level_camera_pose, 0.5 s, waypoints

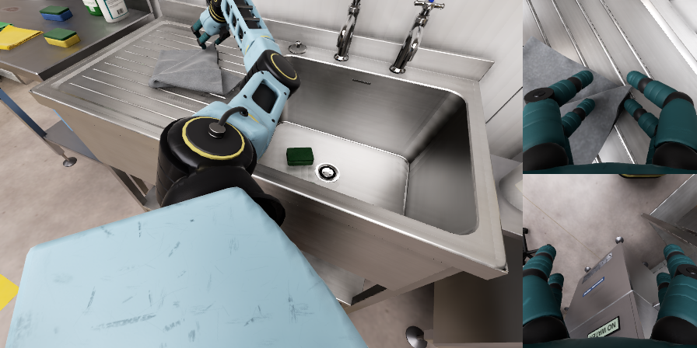R 427 267 -177, 0 100 0, -34 0 94, 112, tips 19 -66 131, 19 66 131, -19 66 131, -19 -66 131. L -174 349 814, -42 72 55, 80 1 61, 35, tips 19 26 131, 19 -26 131, -19 -26 131, -19 26 131. Camera 1300, 0 80 59, 100 0 0
R607567206500600500466500594112t500500500i500500500m500500500r500500500 L457587453458572555580501561035t500500500i500500500m500500500r500500500

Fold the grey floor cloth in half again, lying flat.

L457586454458572555580500561035t500500501
